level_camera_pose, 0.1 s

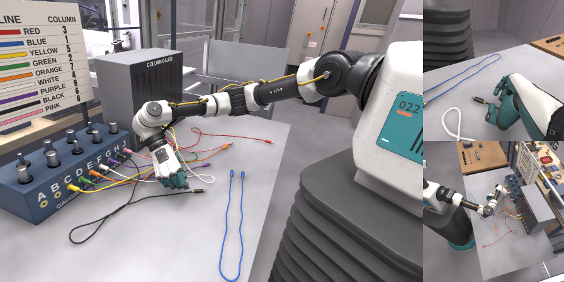R -41 474 578, 49 87 12, 24 -1 -97, 10, tips 17 29 106, 18 65 108, 7 44 74, -10 41 66, -21 39 59. Base. Camera 515, 4 48 87, 100 -8 0
R490618395549587512524499403010t500500500i500500500m500500500r500500500l500500500 B500500500

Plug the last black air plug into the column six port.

R490619395548587512524500403010t500499500
